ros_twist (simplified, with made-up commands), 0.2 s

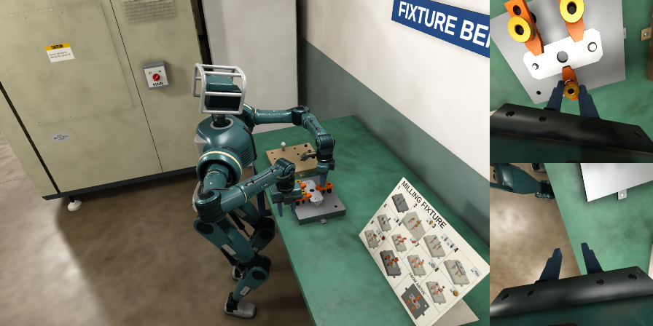R 320 -310 161, 0 0 -100, 96 28 0, 38. L 464 -45 105, 0 0 -100, 19 98 0, 27. Base. Camera 415 -1277 1085, -19 80 -57, 98 16 -11

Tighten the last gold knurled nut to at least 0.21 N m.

right_twist: {linear: {x: 0.000, y: 0.000, z: 0.000}, angular: {x: 0.00, y: 0.00, z: 0.00}}
right_gripper: {position: 0.038}
left_twist: {linear: {x: 0.000, y: 0.000, z: 0.000}, angular: {x: 0.02, y: 0.00, z: -1.96}}
left_gripper: {position: 0.000}
cmd_vel: {linear: {x: 0.000, y: 0.000}, angular: {z: 0.00}}
